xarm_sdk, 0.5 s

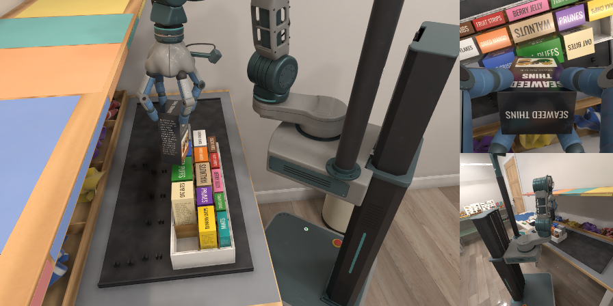R 309 382 316, 1 9 -100, 37 93 9, 72, tips 0 -45 157, 45 0 157, 0 46 157, -46 0 157. Base. Camera -158 868 704, 42 -66 -62, -85 -53 -1
arm.set_servo_cartesian([309.5, 381.6, 315.8, 175.0, -1.1, 158.6])
arm.set_gripper_position(381)
arm.move_thumb(0.0, -45.2, 156.6)
arm.move_index(45.4, 0.0, 157.0)
arm.move_middle(0.0, 45.8, 157.0)
arm.move_ring(-45.9, 0.0, 156.9)
base.move(0.0, 0.0, 0.0)

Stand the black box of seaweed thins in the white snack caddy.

arm.set_servo_cartesian([219.9, 496.3, 310.0, 170.5, -2.5, 166.0])
arm.set_gripper_position(304)
arm.move_thumb(0.0, -32.3, 153.0)
arm.move_index(25.7, 0.0, 151.6)
arm.move_middle(0.0, 25.4, 151.4)
arm.move_ring(-25.7, 0.0, 151.2)
base.move(-0.1, 0.1, 0.0)
